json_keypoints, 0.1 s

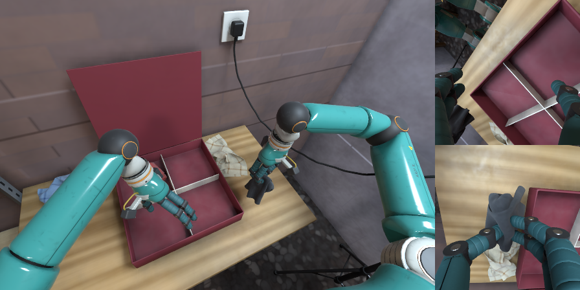R 462 -149 904, 0 8 -100, -4 100 8, 5, tips 0 -11 144, 12 11 145, -12 10 145. L 486 144 906, -31 -21 -93, 76 54 -38, 120, tips 0 70 145, 12 -68 146, -12 -68 146. Base. Camera 252 190 1447, 53 -39 -75, -51 -85 8
{"right": {"points": [462.2, -158.6, 1023.2, 462.7, -161.7, 902.6, 461.7, -137.0, 904.5], "thumb": [0.0, -11.4, 143.8], "index": [11.5, 10.7, 145.3], "middle": [-11.5, 10.5, 145.2]}, "left": {"points": [523.1, 169.3, 1017.2, 539.0, 181.1, 879.6, 433.1, 106.0, 932.3], "thumb": [0.0, 69.6, 145.3], "index": [11.5, -67.7, 146.5], "middle": [-11.5, -67.5, 146.5]}, "base": [0.0, 0.0, 0.000]}

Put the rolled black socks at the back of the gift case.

{"right": {"points": [466.3, -145.6, 1024.2, 467.0, -145.4, 903.8, 469.1, -125.6, 905.5], "thumb": [0.0, -5.3, 141.5], "index": [11.5, 5.7, 143.3], "middle": [-11.5, 5.3, 143.3]}, "left": {"points": [523.0, 169.5, 1017.3, 538.8, 181.1, 879.7, 433.1, 106.1, 932.4], "thumb": [0.0, 69.2, 144.9], "index": [11.5, -67.4, 146.8], "middle": [-11.5, -67.1, 147.0]}}
